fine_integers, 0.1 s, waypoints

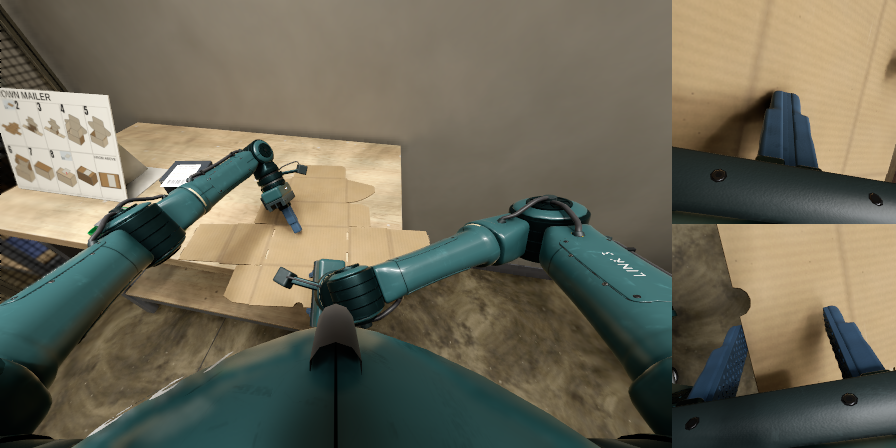R 326 48 22, 42 35 -84, 90 -4 43, 62. L 518 107 17, -46 -42 -78, -87 3 49, 0. Base. Head 0 47. Camera 107 0 470, 68 0 -73, 0 -100 0
32624,4755,2232,20436,21368,8684,6168,51768,10676,1741,18209,-16737,-707,0,0,0,0,-6,8192

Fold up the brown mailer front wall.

34569,4781,6187,20268,21497,8759,6003,51842,10769,724,18406,-16646,-640,0,19,17,6,-4,8162
